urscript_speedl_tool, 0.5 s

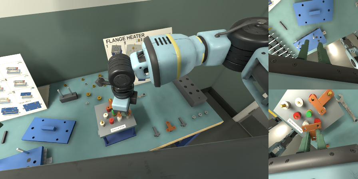R -36 437 254, 0 100 0, 16 0 99, 17. L -431 361 166, 0 100 0, 91 0 -42, 25. Base. Head -7 50. Camera 612, 0 77 64, 100 0 0

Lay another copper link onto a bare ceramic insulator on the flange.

speedl(in_tool([0.000, 0.000, 0.009, 0.01, 0.00, 0.01]), a=5) # right
rq_move(255) # right
speedl(in_tool([0.000, 0.000, 0.000, 0.00, 0.00, 0.00]), a=5) # left
rq_move(197) # left
set_base([0.000, 0.000, 0.000])
set_head([0.00, 0.00])
